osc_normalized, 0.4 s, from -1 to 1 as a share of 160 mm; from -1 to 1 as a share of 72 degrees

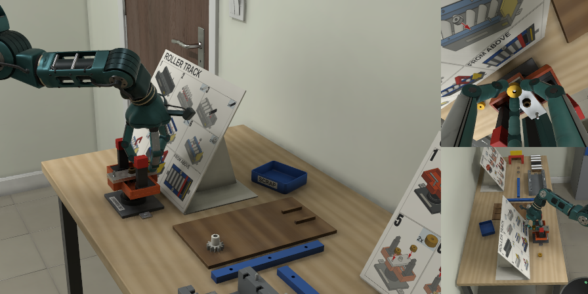R 307 -398 94, 0 0 -100, -100 0 0, 25, tips 0 -21 152, 18 10 153, -18 11 152. Base. Camera -606 -1254 646, 75 54 -38, 59 -81 1

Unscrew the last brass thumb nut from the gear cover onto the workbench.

[0.000, 0.000, 0.000, 0.000, 0.000, 0.000, 0.92, 0.000, 0.048, -0.016, -0.060, -0.032, -0.031, 0.060, -0.036, -0.027, 0.000, 0.000, 0.000]
